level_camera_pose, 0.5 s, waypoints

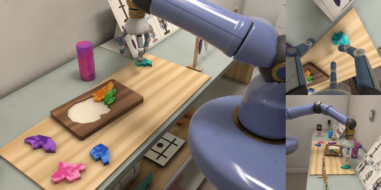R -18 570 1036, 0 100 -1, 95 -1 -32, 73, tips 0 -62 147, 20 12 147, -42 24 147. Base. Camera 640, 0 60 80, 100 0 0
R496643509500600499595499468073t500500500i500500500m500500500 B500500500

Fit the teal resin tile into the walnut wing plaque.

R497648513500600500590500457072t500499500i500500501m499500500
